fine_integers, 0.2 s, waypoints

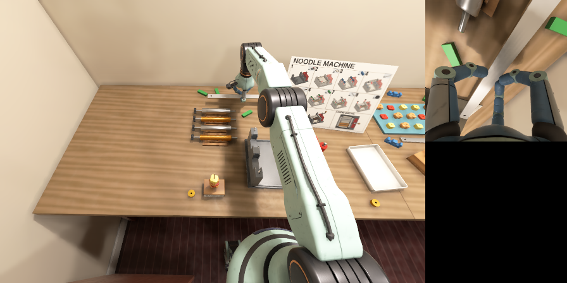R 733 61 48, 10 0 -100, 100 0 10, 17, tips 0 -24 133, 6 11 128, -7 11 128. Base. Head 0 57. Camera 38 210 696, 54 0 -84, 0 -100 0
73283,6083,4813,21756,21709,1052,1713,0,-2382,13258,594,1122,12753,-698,1119,12792,0,0,0,13,10016

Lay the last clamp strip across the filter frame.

73180,6082,6713,21769,21723,1022,255,0,-182,11757,-706,-378,11154,700,-382,11049,-8,-16,0,17,10013
